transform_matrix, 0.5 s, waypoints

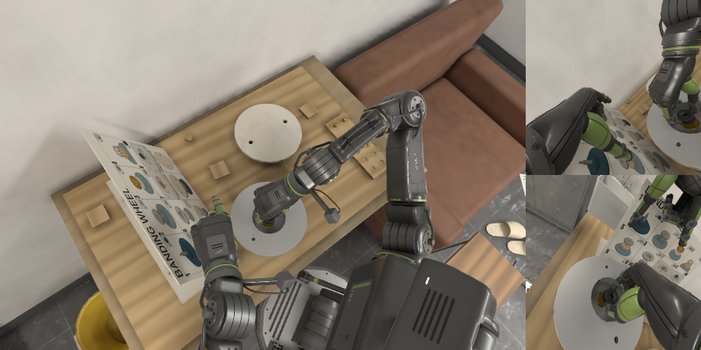R 370 -124 127, 1 0 -100, 64 77 0, 15, tips 15 27 124, 16 68 125, 7 45 62, -10 42 56, -22 42 51. L 451 -25 238, 28 -33 -90, -59 68 -43, 71, tips 15 12 123, 15 -104 124, 6 -43 74, -10 -40 67, -21 -39 60. Base. Camera 339 115 904, 11 -40 -91, -90 -44 8
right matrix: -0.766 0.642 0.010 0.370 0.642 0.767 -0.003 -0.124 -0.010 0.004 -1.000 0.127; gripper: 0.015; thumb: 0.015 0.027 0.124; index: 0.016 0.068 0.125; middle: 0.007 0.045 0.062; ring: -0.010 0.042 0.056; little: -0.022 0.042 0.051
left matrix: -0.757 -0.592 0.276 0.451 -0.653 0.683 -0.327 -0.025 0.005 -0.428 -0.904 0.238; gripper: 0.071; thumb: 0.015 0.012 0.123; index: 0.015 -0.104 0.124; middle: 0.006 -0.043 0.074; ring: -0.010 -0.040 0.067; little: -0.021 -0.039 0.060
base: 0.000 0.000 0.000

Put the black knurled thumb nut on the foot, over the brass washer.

right matrix: -0.767 0.642 0.010 0.370 0.642 0.767 -0.004 -0.125 -0.010 0.003 -1.000 0.121; gripper: 0.001; thumb: 0.016 0.038 0.121; index: 0.017 0.056 0.122; middle: 0.007 0.044 0.063; ring: -0.010 0.043 0.056; little: -0.021 0.040 0.053
left matrix: -0.754 -0.595 0.278 0.451 -0.657 0.679 -0.329 -0.025 0.007 -0.430 -0.903 0.238; gripper: 0.070; thumb: 0.016 0.012 0.123; index: 0.015 -0.106 0.124
